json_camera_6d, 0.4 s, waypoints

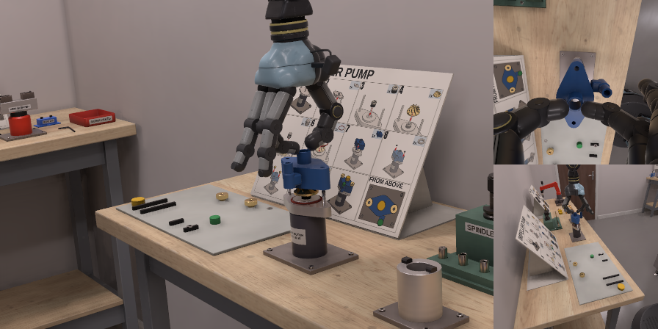R 89 -24 1315, 12 97 21, -83 22 -52, 15, tips 0 -21 158, 30 94 176, 0 17 160, -30 103 173. Base. Camera 1334, -8 -97 -24
{"arm": {"position": [0.089, -0.024, 1.315], "rotation": [0.549, 0.114, -0.828, -0.827, 0.218, -0.519], "gripper": 0.015, "thumb": [0.000, -0.021, 0.158], "index": [0.030, 0.094, 0.176], "middle": [0.000, 0.017, 0.160], "ring": [-0.030, 0.103, 0.173]}, "base": [0.000, 0.000, 0.000]}

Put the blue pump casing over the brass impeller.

{"arm": {"position": [0.090, -0.017, 1.316], "rotation": [0.550, 0.114, -0.828, -0.826, 0.219, -0.519], "gripper": 0.000, "thumb": [0.000, -0.012, 0.154], "index": [0.030, 0.094, 0.176], "middle": [0.000, 0.003, 0.153], "ring": [-0.030, 0.109, 0.170]}, "base": [0.000, 0.000, 0.000]}
